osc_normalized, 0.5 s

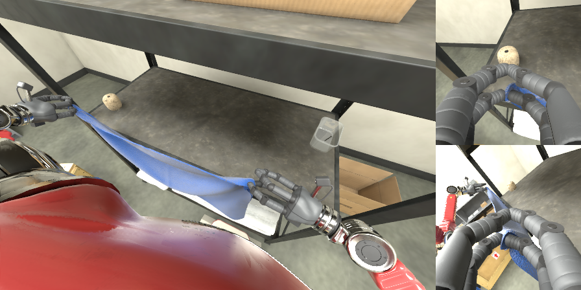R 277 0 1052, 23 97 -9, 78 -24 -57, 0, tips 18 -2 147, 18 6 149, -18 2 143, -18 -14 149. L 273 756 1053, 82 34 -46, 26 -94 -22, 0, tips 18 4 146, 18 -5 148, -18 -10 144, -18 7 143. Head 25 54. Camera 85 30 1437, 53 24 -81, 42 -91 0

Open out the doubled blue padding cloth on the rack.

[0.221, -0.284, -0.207, -0.223, -0.081, -0.318, 1.00, 0.000, 0.000, 0.000, 0.000, 0.000, 0.000, 0.000, 0.000, 0.000, 0.000, 0.000, 0.000, 0.226, -0.281, -0.214, -0.089, -0.051, -0.058, 1.00, 0.000, 0.000, 0.000, 0.000, 0.000, 0.000, 0.000, 0.000, 0.000, 0.000, 0.000, 0.000, 0.000, 0.000]
